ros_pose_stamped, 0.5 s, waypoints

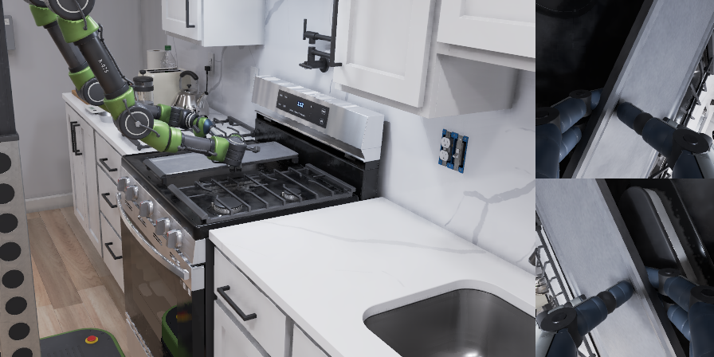R 667 -59 58, 37 64 -68, -33 -59 -74, 5, tips 0 -1 142, 12 20 147, -12 22 145. L 668 77 58, 37 -64 -67, 33 -59 74, 5, tips 0 2 142, 12 -19 147, -12 -23 145. Base. Camera -251 -1895 725, 47 82 -34, 87 -49 3
right_pose: {position: {x: 0.6672, y: -0.0589, z: 0.0579}, orientation: {x: -0.886, y: 0.231, z: -0.105, w: 0.388}}
right_gripper: {position: 0.0051}
right_thumb: {thumb_x: 0.0000, thumb_y: -0.0013, thumb_z: 0.1422}
right_index: {index_x: 0.0115, index_y: 0.0196, index_z: 0.1468}
right_middle: {middle_x: -0.0115, middle_y: 0.0222, middle_z: 0.1454}
left_pose: {position: {x: 0.6677, y: 0.0772, z: 0.0580}, orientation: {x: 0.884, y: 0.235, z: 0.108, w: 0.390}}
left_gripper: {position: 0.0054}
left_thumb: {thumb_x: 0.0000, thumb_y: 0.0015, thumb_z: 0.1424}
left_index: {index_x: 0.0115, index_y: -0.0193, index_z: 0.1468}
left_middle: {middle_x: -0.0115, middle_y: -0.0227, middle_z: 0.1453}
base: {forward: 0.0000, left: 0.0000, turn_left: 0.000}

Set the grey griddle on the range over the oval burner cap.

right_pose: {position: {x: 0.6649, y: -0.0599, z: 0.0451}, orientation: {x: -0.889, y: 0.231, z: -0.105, w: 0.380}}
right_gripper: {position: 0.0000}
right_thumb: {thumb_x: 0.0000, thumb_y: 0.0020, thumb_z: 0.1411}
right_index: {index_x: 0.0115, index_y: -0.0028, index_z: 0.1362}
right_middle: {middle_x: -0.0115, middle_y: 0.0078, middle_z: 0.1407}
left_pose: {position: {x: 0.6649, y: 0.0779, z: 0.0440}, orientation: {x: 0.887, y: 0.236, z: 0.108, w: 0.381}}
left_gripper: {position: 0.0000}
left_thumb: {thumb_x: 0.0000, thumb_y: -0.0026, thumb_z: 0.1409}
left_index: {index_x: 0.0115, index_y: 0.0032, index_z: 0.1361}
left_middle: {middle_x: -0.0115, middle_y: -0.0099, middle_z: 0.1422}
base: {forward: -0.0004, left: 0.0003, turn_left: 0.000}
